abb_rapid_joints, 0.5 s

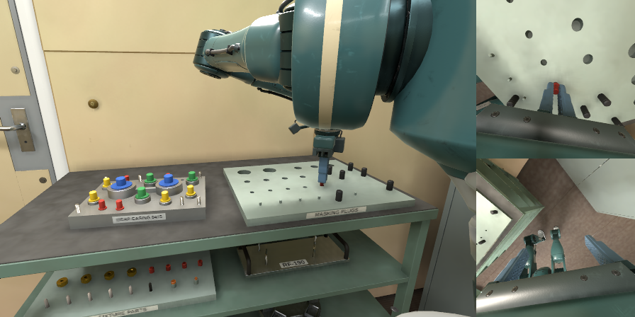R joints 107 53 -82 124 -69 101 -106, 341 -187 248, 0 0 -100, 0 -100 0, 110. L joints 98 50 -115 112 -92 71 -35, 415 216 43, 0 0 -100, 99 -11 0, 10. Torso joints 414. Base. Camera -270 210 292, 90 33 -29, 34 -94 -1
T_ROB_R: MoveAbsJ [106.9,52.8,-82.4,124.4,-69.3,101.2,-105.6], vmax, fine, tool0;
T_ROB_R: g_MoveTo 110.0;
T_ROB_L: MoveAbsJ [98.2,50.1,-115.1,112.5,-92.4,70.6,-34.9], vmax, fine, tool0;
T_ROB_L: g_MoveTo 10.1;
Set_torso [414.4];
Set_base [0.0,0.0,0.0];

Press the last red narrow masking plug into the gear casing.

T_ROB_R: MoveAbsJ [106.6,52.9,-82.5,124.6,-69.6,101.0,-105.6], vmax, fine, tool0;
T_ROB_L: MoveAbsJ [105.4,66.5,-113.3,118.1,-88.9,79.1,-46.2], vmax, fine, tool0;
T_ROB_L: g_MoveTo 0.0;
Set_torso [417.1];
Set_base [0.1,0.0,0.0];
